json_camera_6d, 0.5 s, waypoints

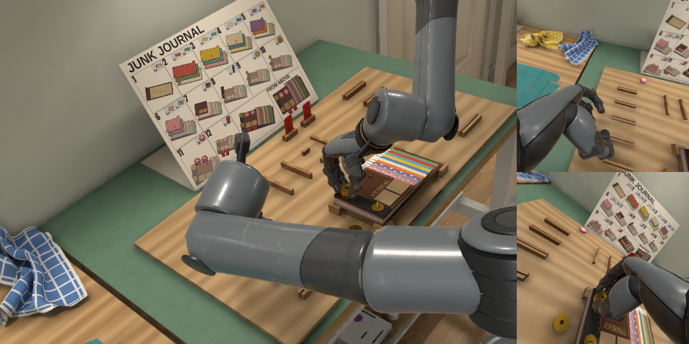R 160 27 1094, 14 78 61, -60 -42 68, 15, tips 18 30 123, 25 60 125, 6 63 124, -14 43 56. L -17 98 930, 53 27 80, 84 -30 -45, 18, tips 17 -22 107, 26 -70 109, 6 -44 75, -13 -40 67. Base. Camera 1581, -14 -78 -61
{"right": {"position": [0.160, 0.027, 1.094], "rotation": [-0.790, 0.461, -0.403, -0.595, -0.423, 0.683], "gripper": 0.015, "thumb": [0.018, 0.030, 0.123], "index": [0.025, 0.060, 0.125], "middle": [0.006, 0.063, 0.124], "ring": [-0.014, 0.043, 0.056]}, "left": {"position": [-0.017, 0.098, 0.930], "rotation": [-0.120, -0.913, 0.389, 0.840, -0.302, -0.450], "gripper": 0.018, "thumb": [0.017, -0.022, 0.107], "index": [0.026, -0.070, 0.109], "middle": [0.006, -0.044, 0.075], "ring": [-0.013, -0.040, 0.067]}, "base": [0.000, 0.000, 0.000]}

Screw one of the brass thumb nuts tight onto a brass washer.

{"right": {"position": [0.161, 0.026, 1.093], "rotation": [-0.796, 0.458, -0.397, -0.588, -0.427, 0.687], "gripper": 0.019, "thumb": [0.018, 0.027, 0.123], "index": [0.025, 0.061, 0.125], "middle": [0.006, 0.065, 0.124], "ring": [-0.013, 0.043, 0.056]}, "left": {"position": [-0.016, 0.097, 0.930], "rotation": [-0.120, -0.913, 0.390, 0.841, -0.302, -0.449], "gripper": 0.019, "thumb": [0.018, -0.022, 0.107], "index": [0.026, -0.070, 0.109], "middle": [0.006, -0.044, 0.074], "ring": [-0.013, -0.040, 0.067]}, "base": [0.000, 0.000, 0.000]}
